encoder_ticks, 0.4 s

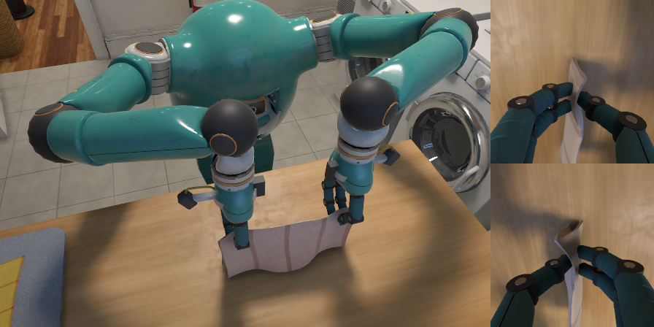R joints 123 59 -65 92 -81 103 64, 543 -136 119, 13 -1 -99, -99 3 -13, 2, tips 0 -7 147, 12 12 147, -12 13 146. L joints 140 50 -88 85 -70 89 63, 546 56 118, 12 0 -99, 99 -2 12, 1, tips 0 13 146, 12 -5 146, -12 -6 146. Torso joints 383. Camera 809 -200 647, -61 18 -77, 27 96 0
3448,2724,1309,3097,1124,3220,2774,2,0,-7,147,12,12,147,-12,13,146,3638,2618,1045,3015,1257,3066,2764,1,0,13,146,12,-5,146,-12,-6,146,383

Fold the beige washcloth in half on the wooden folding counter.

3464,2729,1294,3098,1131,3213,2774,0,0,9,138,12,0,142,-12,2,142,3643,2618,1046,3013,1258,3071,2764,0,0,-1,139,12,4,142,-12,3,142,383
